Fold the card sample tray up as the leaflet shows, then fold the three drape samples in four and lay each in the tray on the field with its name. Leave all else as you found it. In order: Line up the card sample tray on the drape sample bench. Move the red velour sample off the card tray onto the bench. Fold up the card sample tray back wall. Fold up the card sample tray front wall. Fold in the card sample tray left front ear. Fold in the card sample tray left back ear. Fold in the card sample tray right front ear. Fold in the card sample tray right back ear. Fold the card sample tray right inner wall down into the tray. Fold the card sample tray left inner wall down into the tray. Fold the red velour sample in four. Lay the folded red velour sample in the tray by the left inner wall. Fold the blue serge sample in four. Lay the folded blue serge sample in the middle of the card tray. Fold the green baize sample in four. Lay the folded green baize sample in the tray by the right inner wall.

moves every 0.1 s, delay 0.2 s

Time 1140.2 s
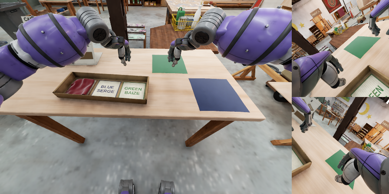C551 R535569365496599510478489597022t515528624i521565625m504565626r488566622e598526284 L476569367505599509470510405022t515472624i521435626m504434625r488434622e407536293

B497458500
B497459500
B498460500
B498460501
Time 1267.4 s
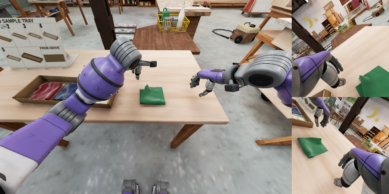C551 R560582328497600508461492592040t515519624i521575626m504574626r487575622e622535247 L491580353500599514497514401022t515472624i521435625m504435626r488434621e433574289

R484506512498483497500 L470496492502507499500
R484505512498484498500 L472496492501507499500
R484506512498484498500e489502523 L472495491501508500500
R484507512498483498500 L471495490501508500500
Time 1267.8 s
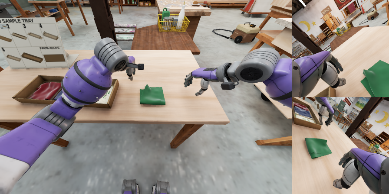C551 R555584332498600505443495582049t515515624i521579626m504579626r487580622e619538256 L481578350502599516488517402022t515472624i521435625m504435626r488434621e421574283

R483506513499483498500 L471496490501508500500
R483506512499483498500 L471497491501508500500
R484506511498484498500 L471496491501507500500
R484506511498484498500 L471496491501507499500
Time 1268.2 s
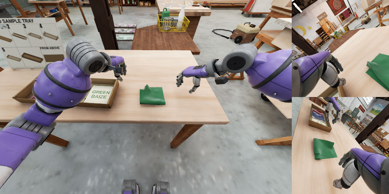C551 R548587337500600502425499566049t515515624i521579626m504579626r487580622e613540266 L469577346504598518477518405022t515472624i521435625m504435626r488434621e408573275

R485506512498484498500 L472496491502508499500e469487475
R485506512499484498500 L479497493501506500500
R485506512499483497500 L489498496500503500500
R484506512498483497500
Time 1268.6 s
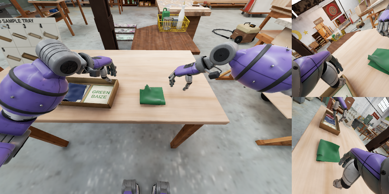C551 R542590342503600499412503547049t515515624i521579626m504579626r487580622e606542275 L457575342507598520467521408022t515472624i521435625m504435626r488434621e396568266

R484506512498484498500 L500501500500500500500
R481508510498486498500
R475513507498488497500e471502521 L500500500
R471517505498489497500e469502520
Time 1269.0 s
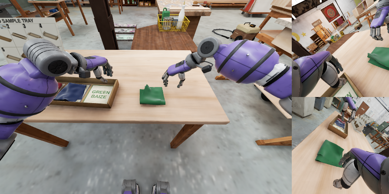C551 R535592347506600498403507525049t515515624i521579626m504579626r487580622e595544284 L456574342507598519465521409022t515472624i521435625m504435626r488434621e395567265

R471518505498490497500
R472515505498493497500
R473509503499495498500
R473503503
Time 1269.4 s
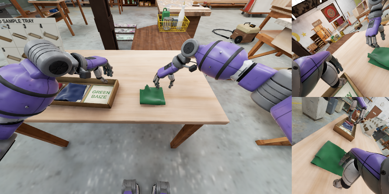C551 R524599349511599496401511509049t515515624i521579626m504579626r487580622e582546292 L456575342507598520465521409022t515472624i521435625m504435626r488434621e395568265

R474501502500498500500
R476501501500498500500
R480501501
R483502501
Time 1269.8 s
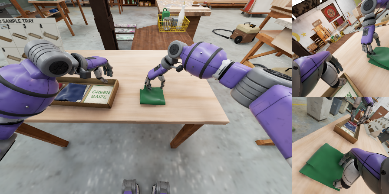C551 R513601350512599495401512504049t515515624i521579626m504579626r487580622e573546296 L456575342507598520465521409022t515472624i521435625m504435626r488434621e395568265

R484502500
R488498499500500501500
R495493498500500502500
R501488497501500504500
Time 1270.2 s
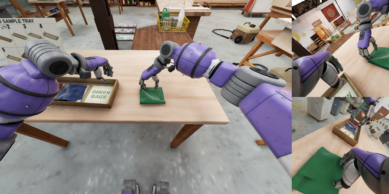C551 R506602351512599495401513504049t515515624i521579626m504579626r487580622e568547297 L456575342507598520465521409022t515472624i521435625m504435626r488434621e395568265

R503487496501500504500
R502490497500500503500e510495499
R501495499e504495500
hold
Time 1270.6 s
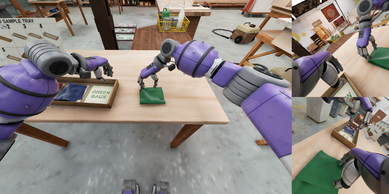C551 R505598350508600496400508504049t515515624i521579626m504579626r487580622e571546296 L456575342507598520465521409022t515472624i521435625m504435626r488434621e395568265

R500499500
hold
hold
R502502492501500502500
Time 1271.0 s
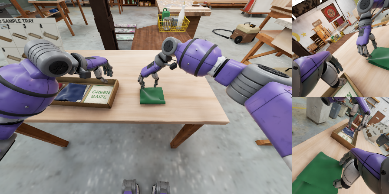C551 R506596349507600496400507504049t515515624i521579626m504579626r487580622e572545296 L456575342507598520465521409022t515472624i521435625m504435626r488434621e395568265

R504504484501500504500
R505506479501500505500
R505506480501500505500
R503507487
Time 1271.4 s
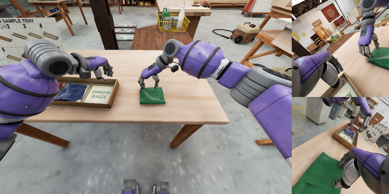C551 R506597345504600497400504504049t515515624i521579626m504579626r487580622e579548293 L456575342507598520465521409022t515472624i521435625m504435626r488434621e395568265

R501508495
R500509499
R500509500
R500508501
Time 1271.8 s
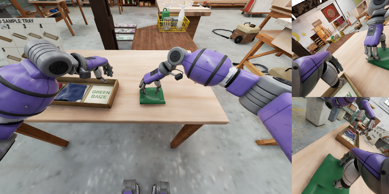C551 R507600340500600498400500504049t515515624i521579626m504579626r487580622e582550291 L456575342507598520465521409022t515472624i521435625m504435626r488434621e395568265

R500508501
R501506501
hold
hold
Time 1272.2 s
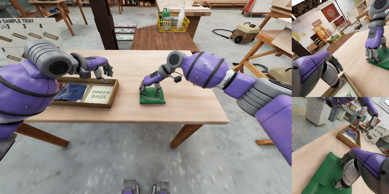C551 R507603341500600498400500504049t515514624i521579626m504579625r487580622e582552290 L456575342507598520465521409022t515472624i521435625m504435626r488434621e395568265

hold
R500502496m500501500
R500502490
R500502484500501500500
R500501479
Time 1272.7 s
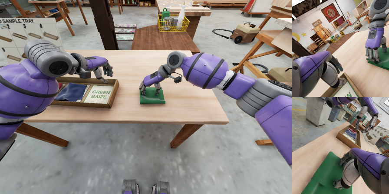C551 R507603340500600498400500504050t515514624i521579626m504579625r487580622e582552290 L456575342507598520465521409022t515472624i521435625m504435626r488434621e395568265

R500501478e514498493
R500502477499501499500
R501502477
R501502477
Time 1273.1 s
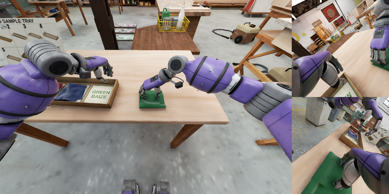C551 R507603333499600499400500505050t515514624i521579626m504579625r487580622e587552287 L456575342507598519465521409022t515472624i521435625m504435626r488434621e395568265

R501502477499500500500t501500500
R501502477
R500502476499501500500
R500502476i500500499m500500501
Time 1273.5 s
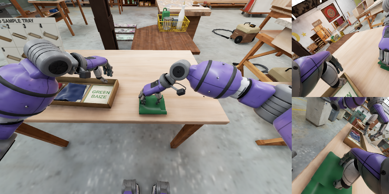C551 R507603323500600498400500506050t515514624i521579626m504579625r487580622e593552283 L456574342507598520465521409022t515472624i521435625m504435626r488434621e395568265

R501502476
R501502477
R500502481i500500501e507498495
R500502486500501500500m501501501
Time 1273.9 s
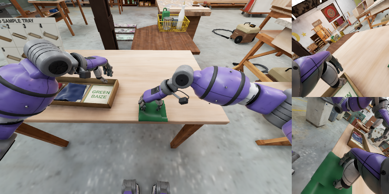C551 R507603313500600498400500507050t515514624i521579625m504579625r487580622e597552280 L456574342507598520465521409022t515472624i521435625m504435626r488434621e395568265

R500502491
hold
hold
R501502500499500499500m500501500
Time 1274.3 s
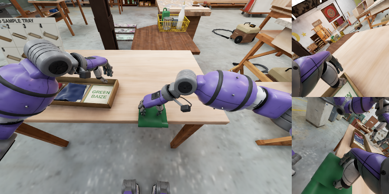C551 R507603309499600499400499508050t515514624i521579626m504579626r487580622e598552279 L456574342507598520465521409022t515472624i521435625m504435626r488434621e395568265

hold
R500502499t501499501m500501500
Ri500500499
R500501499t500503500i500497499m500498500r500497500 L501500500t500503500i500497500m500497500r500497500
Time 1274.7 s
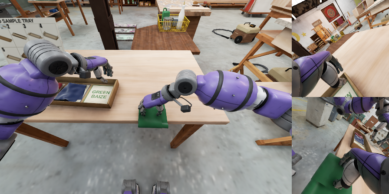C551 R507603309500600499400500508050t515514625i521579626m504579625r487580622e598552279 L456575342507598520465521409022t515472624i521435625m504435626r488434621e395568265

R501496500t500506499r500494500 L507502499500499500500t500508500i500492500m500491500r500492500
R501490500t501518497i500490499m500495499 L515504497501498500500t500513500i500487500m500486500r500489500
R500485501t502529493i500484498m500491498r500496500 L519504496t500514500i500487500m500486500r500488500
R502483501t502526492i500484497m500490498r500496500 L520504495501498499500i500491500r500491500
R514485503500505501500t499488502i500506501m500501501r500501500 L519504495
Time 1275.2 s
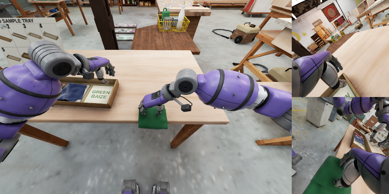C551 R507601308500600498400500508039t515522624i521575625m504577625r487575622e598551279 L459575341507598520467521408038t515479624i521427625m504426626r488427621e397569266

R528486506500510501500 L519504495501498500500
R537486508501513501500i500511502 L519503495501498500500r500499500
R538486508501514502500 L519503495501498500500
R537487508501514502500 L518503495501498500500
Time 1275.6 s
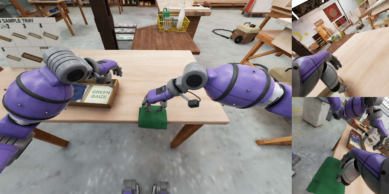C551 R514594310499600499401499517034t515524624i521573625m504574625r487574622e606546273 L468577339507597522469523408056t515489624i521418625m504417626r488418621e403574270

R536488508501513501500e522485473 L520504494501498499500
R537489508501513501500 L525508487504496499500
R536489508501513502500 L531512480507494499500
R532491509501514502500 L534515476509493499500
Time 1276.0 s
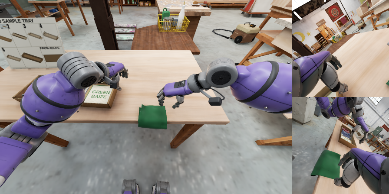C551 R530589313496600501407496536039t515520624i521574625m504575625r487575622e615541261 L476579337507597524473525407056t515489624i521418625m504417626r488417621e410578271

R526493511501515502500 L533514477509493499500
R523495512501515501500 L533514477509493498500
R522494512502515501500 L533513478509493498500
R523493512502515501500 L534514477509493499500e533521489
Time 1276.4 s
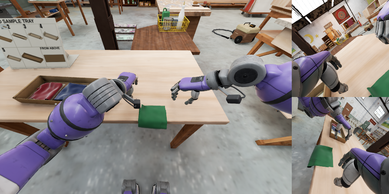C551 R541586317494600503415493552039t515520624i521574625m504575625r487575622e619539254 L488584329506594535481535408057t515489624i521418625m504417626r488417621e419586269

R522493511502515502500 L532514476509493499500e530518488
R522493512502515502500 L522511473509495499500e519514483
R522493512502515502500 L513507469510497499500e508511479
R521492512502515501500 L508505468510498499500
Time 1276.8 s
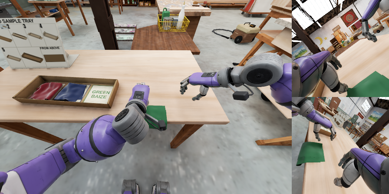C551 R550583322493600507428490569040t515520624i521574625m504575625r487575622e622536248 L501589319504588547491547412057t515489624i521418625m504417626r488417621e432595263

R519493511502514501500 L508505469510499500500
R512495507501509501500 L508505470509499500500
L507505470509498500500e503507481
R500500500 L506505469509498500500e503506482
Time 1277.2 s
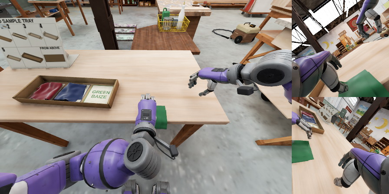C551 R560579327493599511446486583040t515520624i521574625m504575625r487575622e623534243 L506591305503580561495561421057t515489624i521418625m504417626r488417621e434600252

R500500500 L506506469510498499500e502505482
L504514473508499499500e497503483
L501524477507499500500e492501484
L499528480506500500500e491500486
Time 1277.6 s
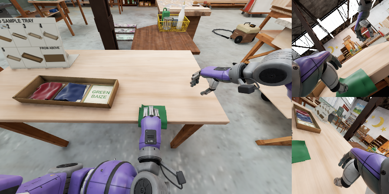C551 R560579327492599511447486584040t515520624i521574625m504575625r487575622e623534243 L509593293502570571498571430057t515489624i521418625m504417626r488417621e435602244

L498528481505500500500e492500488
L499521494503500500500
L500514507
L500507510
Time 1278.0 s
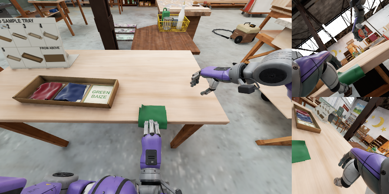C551 R560579327492599511447486583040t515520624i521574625m504575625r487575622e623534243 L508604285502564576498576436057t515489624i521418625m504417626r488417621e432602240

L500503505
hold
hold
hold
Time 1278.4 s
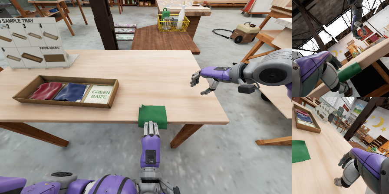C551 R560579327492599511447486583040t515520624i521574625m504575625r487575622e623534243 L508607288502564577498577436057t515489624i521418625m504417626r488417621e431602241

hold
L500500501t500505500i500494500m500495500r500494500
L500501501t500511500i500489500m500489500r500489500
L501502502t500513500i500487500m500487500r500487500
L501502502
L501501502
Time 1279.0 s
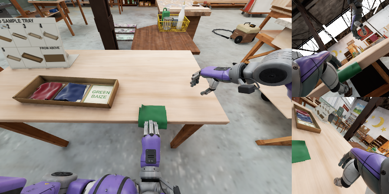C551 R560579327492599511447486583040t515520624i521574625m504575625r487575622e623534243 L508607288502564577498577436072t514496625i521409626m504410626r488409622e431602241

L500501503
L500502508
L500502514
L500501517
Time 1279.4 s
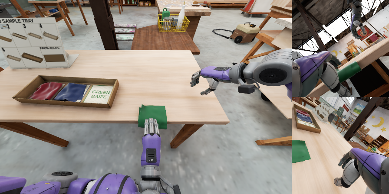C551 R560579327492599511447486583040t515520624i521574625m504575625r487575622e623534243 L509607289502564577498577436085t514503624i521404625m504404626r488403622e432602242

L500501517
L500500517
L500499518e500497513
L501499518
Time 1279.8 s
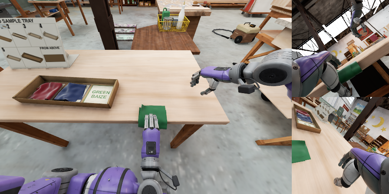C551 R560579327492599511447486583040t515520624i521574625m504575625r487575622e623534243 L509608296502564577498577436085t514503624i521404625m504403626r488403621e431601245

L501499517
L500499510
L500500504
hold
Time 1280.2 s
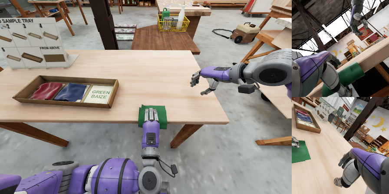C551 R560579327492599511447486583040t515520624i521574625m504575625r487575622e623534243 L509608303502564577498577436085t514503624i521404625m504403626r488403621e432600249

L500500500
hold
hold
L500494497t501495500i500505500m500504500r500505500
L500488494
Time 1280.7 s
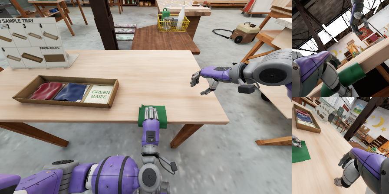C551 R560579327492599511447486583040t515520624i521574625m504575625r487575622e623534243 L509608304502564577498577436085t514503624i521404625m504403626r488403621e432600249

L500486492t500495500i500505500m500505500r500505500
L500490492t500495500i500505500m500505500r500505500
L500495492t500495500i500505500m500505500r500505500
L500500491t500496500i500505500m500505500r500505500
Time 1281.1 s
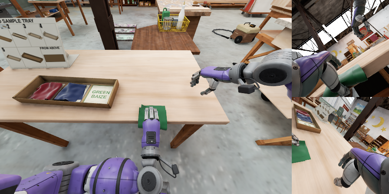C551 R560579327492599511447486583040t515520624i521574625m504575625r487575622e623534243 L509603301502564576498577436072t515497624i521410625m504409626r488410621e432600248

L500503491t500496500i500505500m500505500r500505500
L500504493t500496500i500505500m500505500r500505500e500500499
L500504495t500496500i500505500m500505500r500505500
L500504496t500496500i500505500m500505500r500505500
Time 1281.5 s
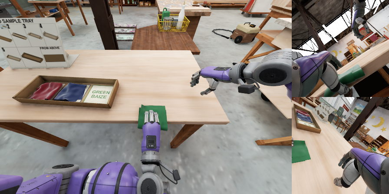C551 R560579327492599511447486583040t515520624i521574625m504575625r487575622e623534243 L509603298502564576498577436062t515492624i521416625m504415626r488415621e432601247

L500504497t500496500i500505500m500505500r500505500
Lt500496500i500505500m500505500r500505500
Lt500496500i500505500m500506500r500505500
Lt500496500i500505500m500506500r500505500
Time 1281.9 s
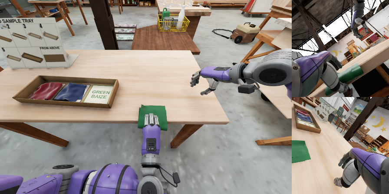C551 R560579327492599511447486583040t515520624i521574625m504575625r487575622e623534243 L509605296502564577498577436050t515487624i521423625m504422626r488422621e432601246

Lt500496500i500505500m500506500r500505500
Lt500496500i500505500m500506500r500505500
Lt500495500i500505500m500506500r500505500
Lt500495500i500505500m500506500r500505500
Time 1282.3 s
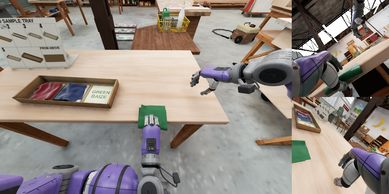C551 R560579327492599511447486583040t515520624i521574625m504575625r487575622e623534243 L509605296502564577498577436038t515482624i521429625m504430626r488429622e432601246

Lt500495500i500505500m500506500r500505500
Lt500495500i500505500m500506500r500505500
Lt500495500i500505500m500506500r500505500
Lt500495500i500505500m500506500r500505500
